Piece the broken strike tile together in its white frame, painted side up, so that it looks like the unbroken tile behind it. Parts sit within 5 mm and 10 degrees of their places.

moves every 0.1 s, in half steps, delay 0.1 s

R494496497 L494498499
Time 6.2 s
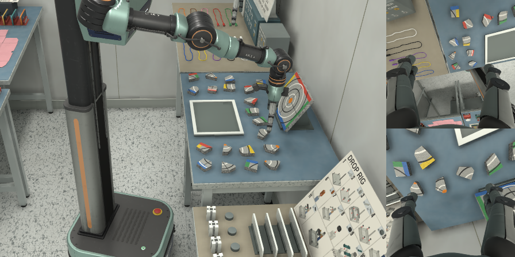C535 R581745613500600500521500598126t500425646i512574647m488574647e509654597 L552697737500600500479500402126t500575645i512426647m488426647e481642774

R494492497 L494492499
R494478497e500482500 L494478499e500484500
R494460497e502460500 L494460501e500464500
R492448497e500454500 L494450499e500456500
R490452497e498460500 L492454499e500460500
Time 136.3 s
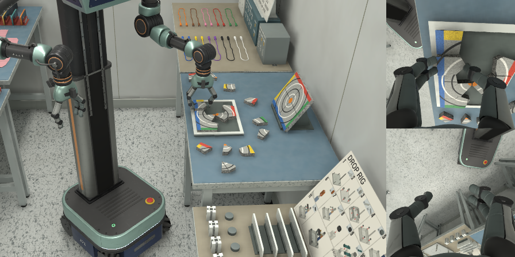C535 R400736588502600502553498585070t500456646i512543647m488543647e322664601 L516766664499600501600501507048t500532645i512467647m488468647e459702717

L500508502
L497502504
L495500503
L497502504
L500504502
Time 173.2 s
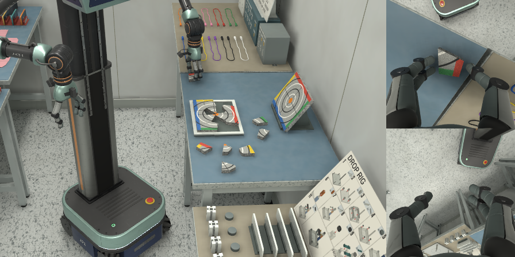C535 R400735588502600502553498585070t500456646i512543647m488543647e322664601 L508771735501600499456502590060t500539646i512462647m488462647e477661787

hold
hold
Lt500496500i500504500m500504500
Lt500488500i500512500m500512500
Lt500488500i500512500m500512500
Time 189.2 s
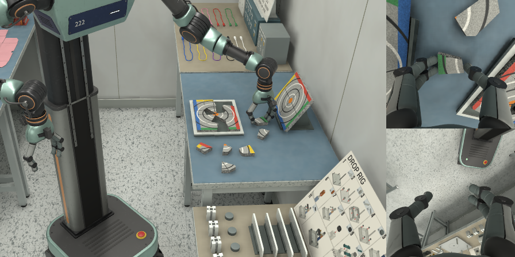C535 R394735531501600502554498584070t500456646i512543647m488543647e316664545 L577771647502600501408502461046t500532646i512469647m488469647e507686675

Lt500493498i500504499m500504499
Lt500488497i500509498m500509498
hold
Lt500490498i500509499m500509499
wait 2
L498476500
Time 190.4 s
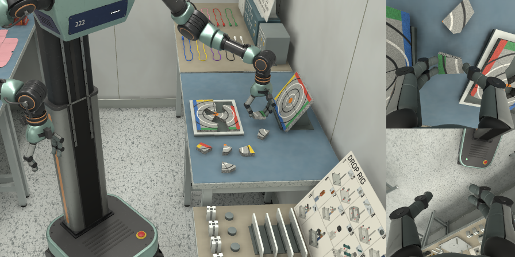C535 R394735531501600502554498584070t500456646i512543647m488543647e316664545 L573762646502600501402502479044t500531645i512470647m488469647e505686682

L429498471500594500500
L427500473500598500500
L429498473500598502500
L429498473500596502500
L429498473500596500500
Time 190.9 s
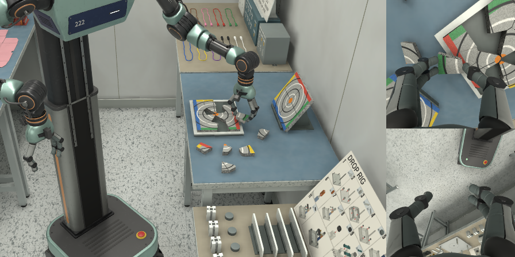C535 R394735531501600502554498584070t500456646i512543647m488543647e316664545 L554761638501600499425501566044t500531645i512470647m488469647e492690689

L431500474500592500500
L441502477500582502500
L448506480500570502500
L464510486500548500500
L477510493500530500500
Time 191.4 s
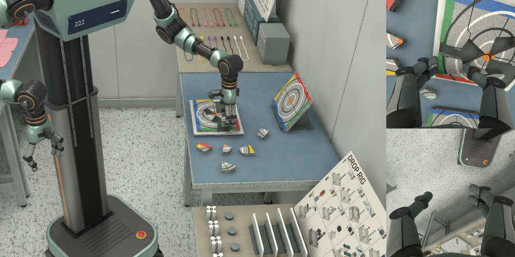C535 R394735531501600502554498584070t500456646i512543647m488543647e316664545 L540762633501600499479501598044t500531645i512470647m488469647e484694689

L490506499500516500500
hold
hold
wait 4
L498498500
L500498498500498500500
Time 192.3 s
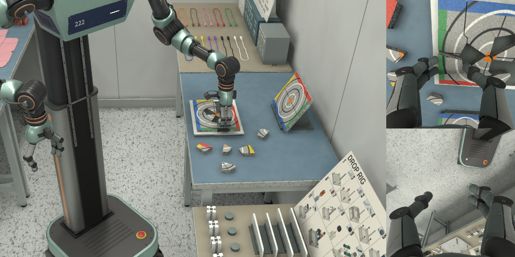C535 R394735531501600502554498584070t500456646i512543647m488543647e316664545 L538764633500600499489501599044t500531645i512470647m488469647e481695688

L500500498
L500504500
L498508502
L498510502
L500512502
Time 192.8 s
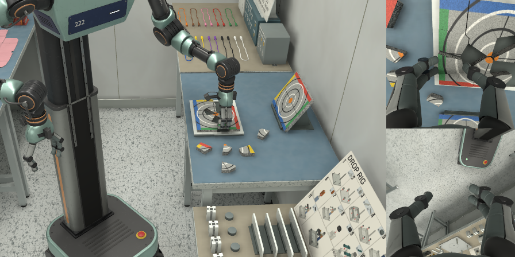C535 R394735531501600502554498584070t500456646i512543647m488543647e316664545 L538765632500600499488501599044t500531645i512470647m488469647e481695687

L500510502
L500510500
hold
L500502498
L500502500
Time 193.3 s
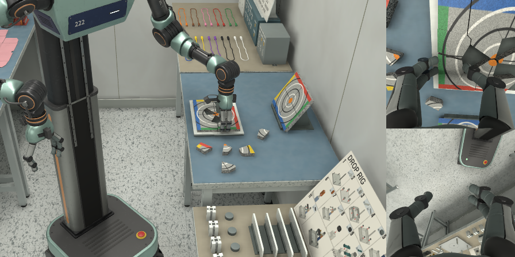C535 R394735531501600502554498584070t500456646i512543647m488543647e316664545 L538768632500600499488501599044t500531645i512470647m488469647e480696686

L498504500
hold
hold
L500498502
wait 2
Lt500494499i500505499m500505499
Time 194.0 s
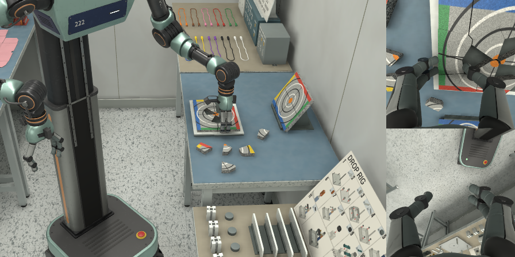C535 R394735531501600502554498584070t500456646i512543647m488543647e316664545 L538769632500600499488501599044t500531645i512470647m488469647e480696685

Lt500499500i500501500m500501500
Lt500501500i500499500m500499500
L498496502t500502500i500497500m500497500
L498484502t500503500i500496500m500496500
L496474497500504500500t500504500i500495500m500496500
L488472484500514500500
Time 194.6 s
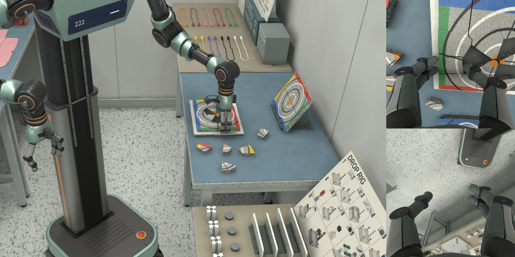C535 R394735531501600502554498584070t500456646i512543647m488543647e316664545 L538767632501600499488501599051t500534645i512467647m488466647e481696686

L477476464500530500500
L463484438498550500500
L451494420500564500500
L446498413500568502500
L447500411500568502500
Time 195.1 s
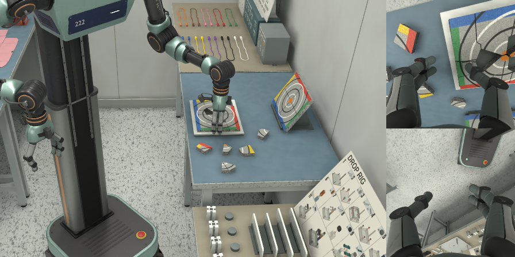C535 R394735531501600502554498584070t500456646i512543647m488543647e316664545 L530763618500600498526502596056t500537645i512464647m488464647e472701672

L451504422500564500500
L461508438500552500500
L472510457500536500500
L483510475500522500500
L491506491500512500500
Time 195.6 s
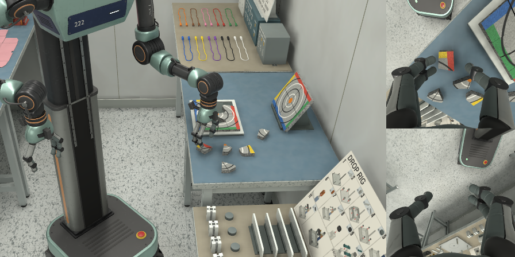C535 R394736531502600502554498584070t500456646i512543647m488543647e316664545 L520764602498600499565502576056t500537645i512464647m488464647e463702657

hold
hold
hold
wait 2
L501500504
hold
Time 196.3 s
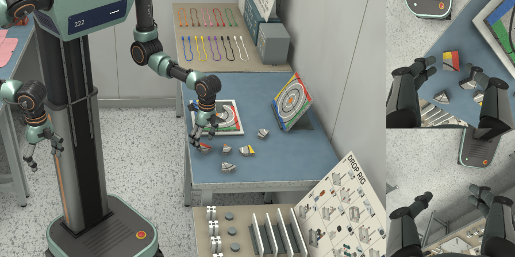C535 R394736531502600502554498584070t500456646i512543647m488543647e316664545 L519765600498600499569502572056t500537645i512464647m488464647e462702656

hold
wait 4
L499514504
L499528504498498500500
L500530502
L500520502
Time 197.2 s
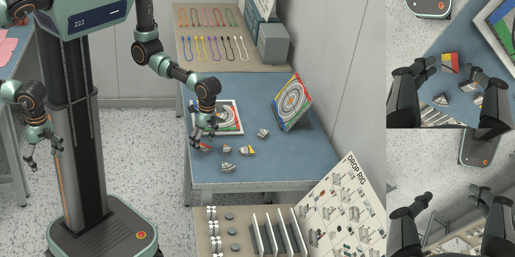C535 R394736531502600502554498584070t500456646i512543647m488543647e316664545 L519768601498600499569502573056t500537645i512464647m488464647e463702656

L500508502
hold
hold
Lt500496500i500504500m500504500
Lt500488500i500512500m500512500
Lt500488500i500512500m500512500
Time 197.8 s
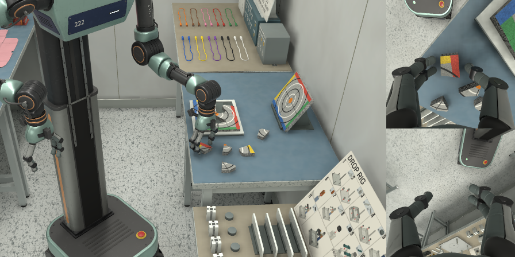C535 R394736531502600502554498584070t500456646i512543647m488543647e316664545 L519771601499600498568502573053t500535646i512466647m488466647e463702656

Lt500488500i500513500m500512500
Lt500497499i500503499m500502499
Lt500495498i500504498m500504498
Lt500490497i500507498m500507498
Lt500489497i500508498m500508498
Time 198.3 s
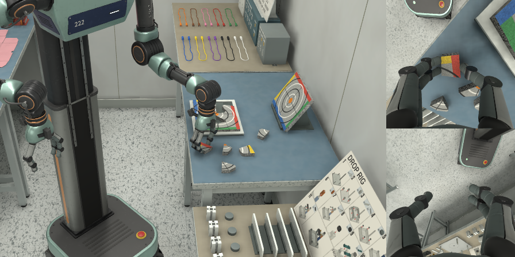C535 R394736531502600502554498584070t500456646i512543647m488543647e316664545 L519771601499600498568502573033t500525645i512476646m488475646e463702656

hold
Lt500490497i500508498m500509498
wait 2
L500476502
L501456506500502500500
L508450527500510500500
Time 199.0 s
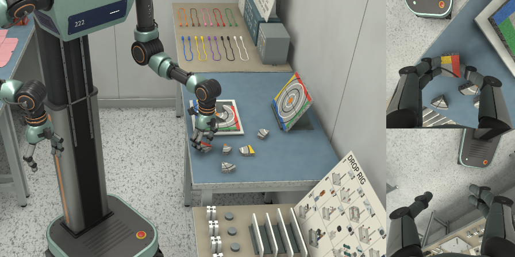C535 R394736531501600502554498584070t500456646i512543647m488543647e316664545 L519768601499600498568502573032t500524645i512476646m488476646e463702656

L519458560500520500500
L532474598500532500500
L542490626500540500500
L548498641500546500500
L546500638500546500500
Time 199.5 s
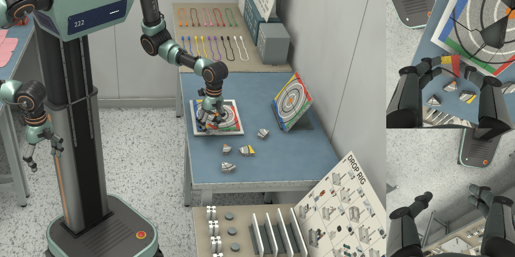C535 R394736531502600502554498584070t500456646i512543647m488543647e316664545 L528762625499600499587502550032t500524645i512476646m488476646e473698683

L546500638500546502500
L545498634500546502500
L545496634500546500500
L545498634500546500500
L541502619500540500500
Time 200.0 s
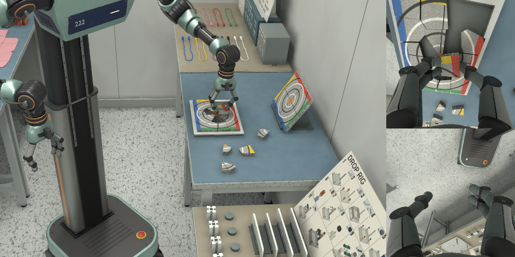C535 R394735531502600502554498584070t500456646i512543647m488543647e316664545 L541762660497600500599503511032t500524645i512476646m488476646e490675713

L534506600500534500500
L522508568500522500500
L512508542500514498500
L505504519
hold
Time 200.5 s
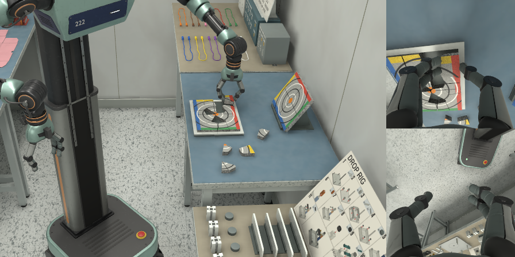C535 R394735531501600502554498584070t500456646i512543647m488543647e316664545 L547764676498600500600502491032t500524645i512476646m488476646e495664720

hold
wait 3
L496498497
hold
hold
hold
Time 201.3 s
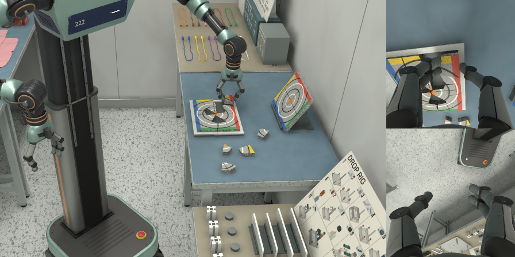C535 R394735531501600502554498584070t500456646i512543647m488543647e316664545 L547764676498600500600502492032t500524645i512476646m488476646e495665720

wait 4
L500500500
L500502500500502500500
L500504500
L498504502
L498504500
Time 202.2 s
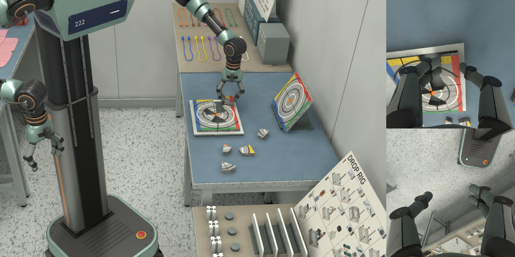C535 R394735531501600502554498584070t500456646i512543647m488543647e316664545 L547765676498600500600502491032t500524645i512476646m488476646e494666719

L500504500
L500506500
L500510502
L498512502
L498508500
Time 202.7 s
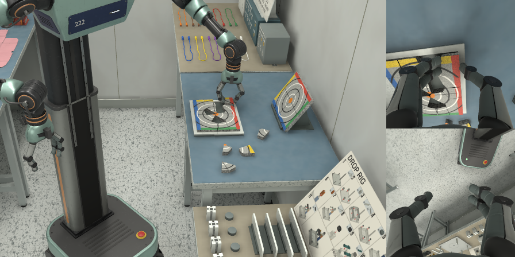C535 R394735531501600502554498584070t500456646i512543647m488543647e316664545 L547767676498600500600502491032t500524645i512476646m488476646e494668718

hold
L498500500
L498502500
hold
hold
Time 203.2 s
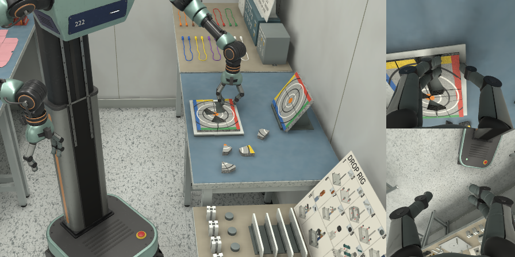C535 R394735531501600502554498584070t500456646i512543647m488543647e316664545 L547769676498600500600502491032t500524645i512476646m488476646e493670717

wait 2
Lt500495499i500504499m500504499
Lt500499500i500501500m500501500
Lt500502500i500498500m500498500
L498496500t500503500i500497500m500497500
L498486500t500504500i500496500m500496500
L499474496t500508500i500492500m500492500
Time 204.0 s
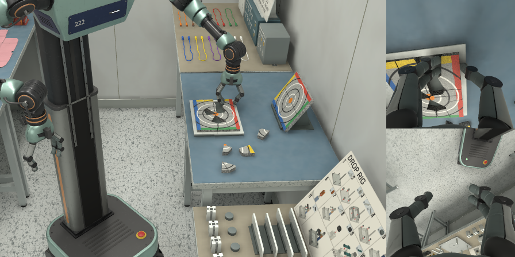C535 R394735531501600502554498584070t500456646i512543647m488543647e316664545 L547768676498600500600502491037t500527645i512474647m488474647e493669717

L498472473t500513500i500487500m500487500
L496476447m500489500
L496486406500498500500
L496494380500498500500
L494498366
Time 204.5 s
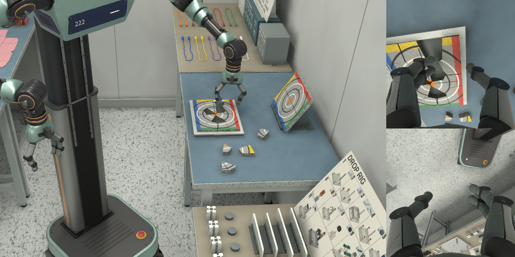C535 R394735532501600501554498584070t500456646i512543647m488543647e316664545 L546763662498600500600502491062t500540645i512461647m488461647e491678709

L494498364
L496498366500498500500
L495498368
L494498366
L493500368
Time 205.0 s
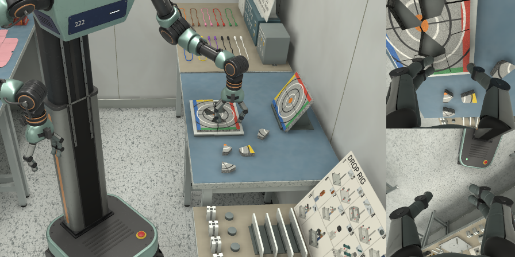C535 R394735531501600502554498584070t500456646i512543647m488543647e316664545 L544763631498600500600502493063t500540645i512461647m488460647e487695683

L494498366500498498500
L494498366
L495498370
L495498372
L495502384
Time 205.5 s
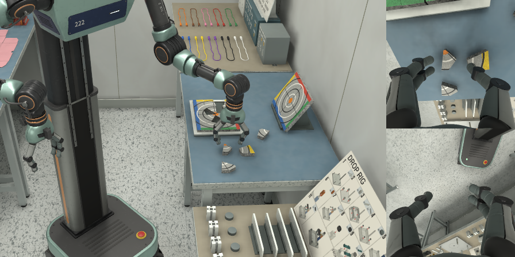C535 R394736531502600502554498584070t500456646i512543647m488543647e316664545 L542763596498600500600502493063t500540645i512460647m488460647e484698649

L496508406498498500500
L498510435
L497510463
L498506486
hold
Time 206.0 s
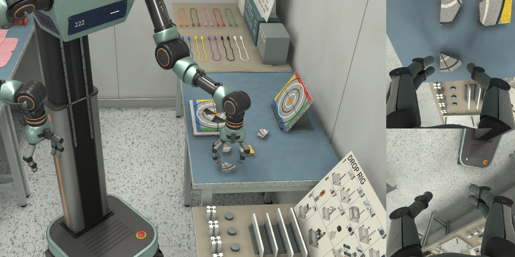C535 R394736531502600502554498584070t500456646i512543647m488543647e316664545 L541765574498600500600502494063t500540645i512460647m488460647e487691630

L500498502500500500500
hold
hold
hold
hold
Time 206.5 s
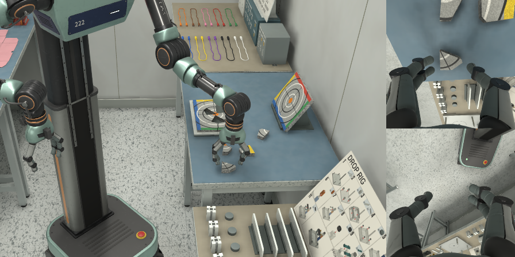C535 R394736531502600502554498584070t500456646i512543647m488543647e316664545 L541766573498600500600502494063t500540645i512460647m488460647e488690629

L501498504
L501498506
hold
hold
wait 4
L500514502
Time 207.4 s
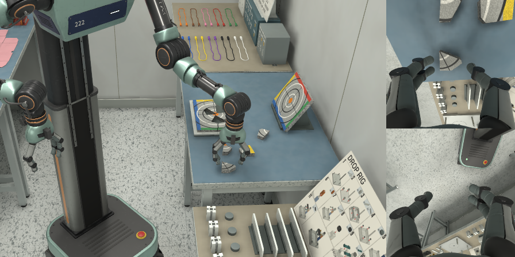C535 R394736531502600502554498584070t500456646i512543647m488543647e316664545 L541766574498600500600502494063t500540645i512460647m488460647e488691629

L500528502
L500526502
L500516502
L499508504
hold
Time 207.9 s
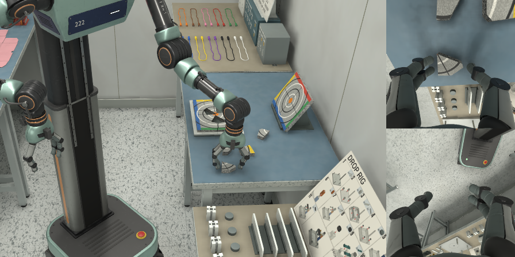C535 R394736531502600502554498584070t500456646i512543647m488543647e316664545 L541771574498600500600502494063t500540645i512460647m488460647e489689628

hold
hold
Lt500492500i500508500m500508500
Lt500488500i500512500m500512500
Lt500488500i500512500m500512500
Lt500497500i500502500m500502500
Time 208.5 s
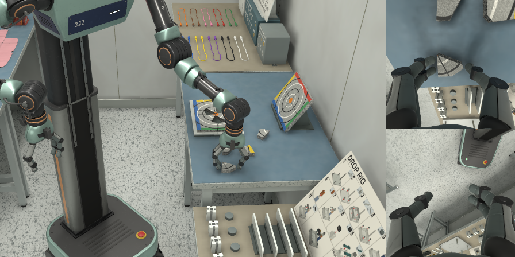C535 R394736531502600502554498584070t500456646i512543647m488543647e316664545 L541771574498600500600502494052t500535646i512466647m488466647e489690628

Lt500494498i500503499m500504499
Lt500490497i500507498m500507498
Lt500489497i500508498m500508498
Lt500489497i500509498m500510498
hold
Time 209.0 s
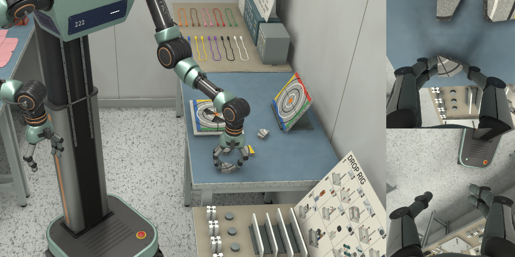C535 R394736531502600502554498584070t500456646i512543647m488543647e316664545 L541771574498600500600502494045t500531645i512469646m488469647e489690628

hold
L500476502t500489498
L499456506
L496448526500504500500
L494456554500506500500
L491474590500510500500
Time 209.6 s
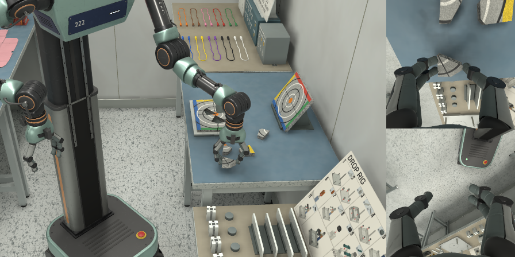C535 R394736531501600502554498584070t500456646i512543647m488543647e316664545 L541764575498600500600502493045t500531645i512469646m488469647e487692631

L489490614500514500500
L487500626500514500500
L488500624500514500500
L485500625500516502500
L486498621500516502500
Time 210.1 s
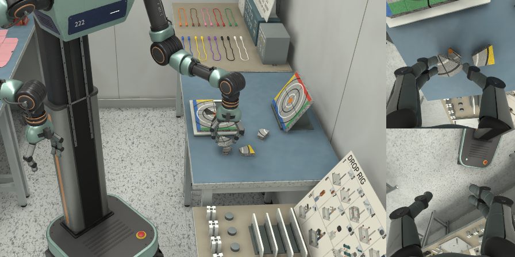C535 R394735531502600502554498584070t500456646i512543647m488543647e316664545 L539761603499600500598501482045t500531645i512469646m488469647e481700656

L487498627500516500500
L488500624500514500500
L488504607500512502500
L491506590500510502500
L493508564500508500500
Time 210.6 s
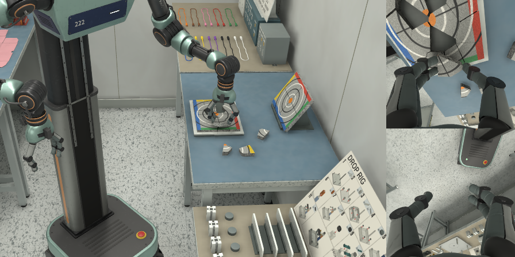C535 R394735531502600502554498584070t500456646i512543647m488543647e316664545 L536762633498600500595502470045t500531645i512469646m488469647e481695689

L494508538
L498504516502502500500
L499500506
hold
hold
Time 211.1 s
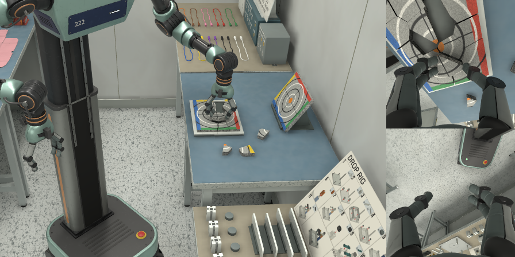C535 R394735531502600502554498584070t500456646i512543647m488543647e316664545 L536763643498600501594502466045t500531645i512469646m488469647e482690698

hold
hold
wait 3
L498500500
hold
hold
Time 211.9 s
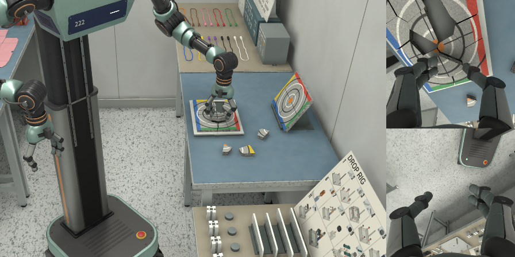C535 R394735531501600502554498584070t500456646i512543647m488543647e316664545 L535764643498600501594502466045t500531645i512469646m488469647e482690698

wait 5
L500500502498500500500
L500502502
L500504502
L498506500
L498508500
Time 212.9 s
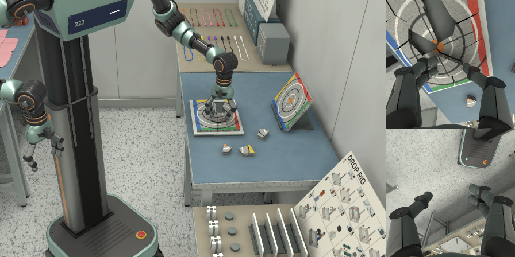C535 R394735531501600502554498584070t500456646i512543647m488543647e316664545 L536764643498600500594502466045t500531645i512469646m488469647e482690698

L498508502
L500506502
L500502500500502500500
hold
hold
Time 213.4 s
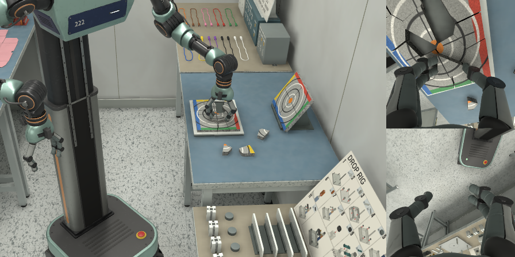C535 R394735531502600502554498584070t500456646i512543647m488543647e316664545 L536766643498600500594502465045t500531645i512469646m488469647e481691697

hold
Lt500495499i500504499m500505499
Lt500501500i500501500m500501500
L500500502t500502500i500498500m500498500
Lt500503500i500497500m500497500
Lt500504500i500496500m500496500
Lt500506500i500496500m500496500
Lt500507500
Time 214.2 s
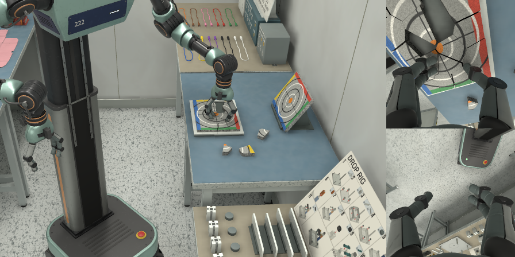C535 R394735531502600502554498584070t500456646i512543647m488543647e316664545 L536766643498600500594502465052t500534645i512466646m488465647e481691697

Li500498500
Lt500505500
hold
L500494500t500502501
L498484500
L498480502t500498500
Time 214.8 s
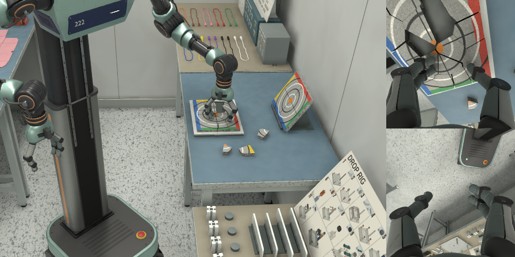C535 R394735531502600502554498584070t500456646i512543647m488543647e316664545 L536766642498600500594502465061t500541646i512464646m488463647e482690697

L498484502
L500490502t500497500
hold
Lt500499500
hold
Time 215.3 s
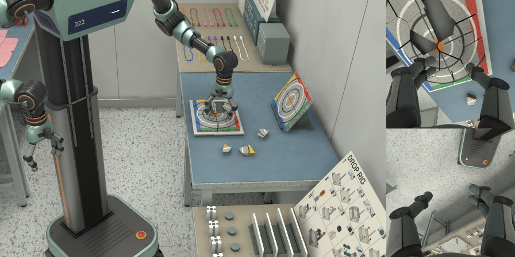C535 R394735531501600502554498584070t500456646i512543647m488543647e316664545 L536763643498600500594502465058t500538645i512464646m488463647e482690699

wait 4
L503498492500480500500t500502500i500498500m500498500
L509498483500456500500
L516500472500428500500
L519500464500410500500
L520500461500400500500
